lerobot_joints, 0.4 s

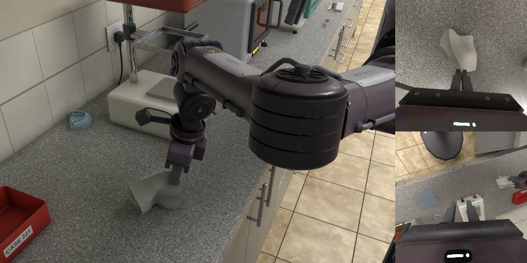R joints 149 44 -98 132 -72 42 -162, 333 -82 343, 18 18 -97, 15 97 21, 26. L joints 115 68 -121 118 -72 -5 -24, 449 307 94, 19 2 -98, 30 -95 4, 4. Torso joints 795. Camera 144 852 647, 35 -74 -57, -90 -43 2
{"right_j1.pos": 149.0, "right_j2.pos": 44.2, "right_j3.pos": -98.0, "right_j4.pos": 132.3, "right_j5.pos": -72.0, "right_j6.pos": 42.4, "right_j7.pos": -162.3, "right_grip.pos": 23, "left_j1.pos": 114.7, "left_j2.pos": 67.7, "left_j3.pos": -121.4, "left_j4.pos": 118.1, "left_j5.pos": -71.9, "left_j6.pos": -5.1, "left_j7.pos": -24.0, "left_grip.pos": 4, "t1.pos": 795.4}

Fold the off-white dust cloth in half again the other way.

{"right_j1.pos": 149.0, "right_j2.pos": 44.2, "right_j3.pos": -98.0, "right_j4.pos": 132.2, "right_j5.pos": -72.0, "right_j6.pos": 42.4, "right_j7.pos": -162.4, "right_grip.pos": 23, "left_j1.pos": 119.7, "left_j2.pos": 66.9, "left_j3.pos": -117.1, "left_j4.pos": 109.2, "left_j5.pos": -79.1, "left_j6.pos": 14.7, "left_j7.pos": -22.4, "left_grip.pos": 2, "t1.pos": 795.3}
